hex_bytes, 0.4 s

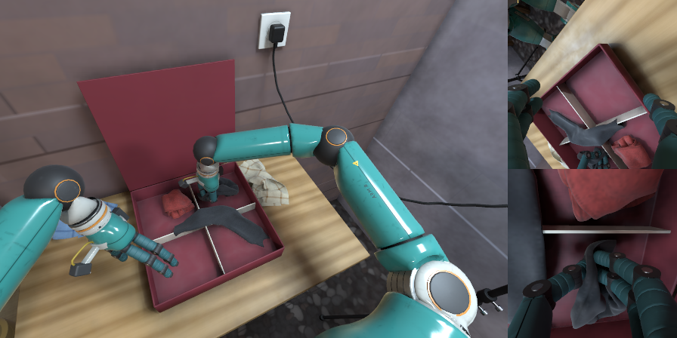R -94 672 462, -7 99 12, -50 -14 85, 0, tips 0 -9 146, 12 9 147, -12 7 147. L -187 541 194, 36 93 -11, -89 38 27, 120, tips 0 70 145, 12 -68 146, -12 -68 146. Base. Camera 1447, 6 75 65, 100 -8 0

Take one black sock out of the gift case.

7B58345ED7AB7F6801FFF8008097FF8007B07FC8007D77F68008008008008008000C8800800800800800800800800800800800800
